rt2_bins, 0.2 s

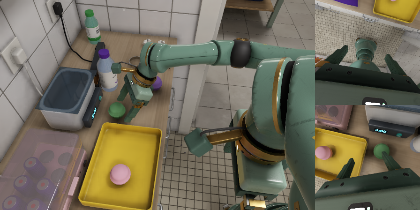R 674 -236 945, 44 22 -87, 44 -90 0, 81. L 409 50 1154, 0 0 -100, 0 -100 0, 110. Camera 528 218 1527, 6 -64 -77, -99 -12 3

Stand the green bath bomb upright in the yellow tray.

0 133 99 126 129 128 145 66 128 128 128 128 128 128 0
